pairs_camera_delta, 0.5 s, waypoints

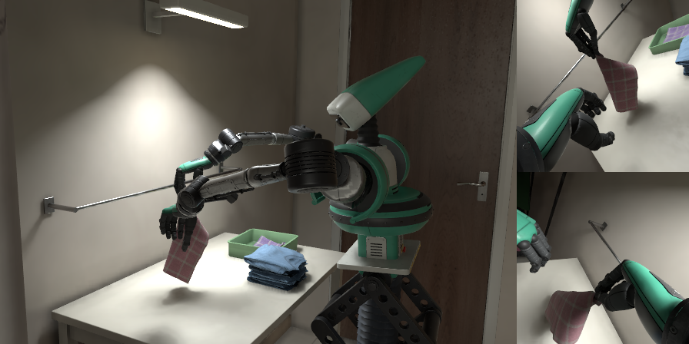R -224 76 1403, -21 97 9, -96 -19 -19, 0, tips 16 41 124, 22 51 126, 7 50 126, -12 47 122, -28 49 109. L -207 185 1240, -17 92 35, 42 39 -82, 44, tips 15 -17 125, 21 -76 125, 4 -76 125, -12 -77 122, -28 -79 109. Base. Camera 1414, 1 -99 -15

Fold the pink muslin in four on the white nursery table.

R: position x=-9 y=+7 z=-28 rotation rx=-4.5 ry=+15.1 rz=+3.7 thumb thumb_x=+5 thumb_y=+38 thumb_z=-22 index index_x=-3 index_y=-22 index_z=-11 middle middle_x=-2 middle_y=-12 middle_z=-6 ring ring_x=+0 ring_y=+0 ring_z=+0 little little_x=+0 little_y=+1 little_z=+0 | L: position x=-39 y=+40 z=-20 rotation rx=+1.8 ry=-13.8 rz=-7.1 thumb thumb_x=+0 thumb_y=+0 thumb_z=+0 middle middle_x=+0 middle_y=+0 middle_z=+0 little little_x=+0 little_y=+0 little_z=+0 | base forward=+0 left=+1 turn_left=+0.0
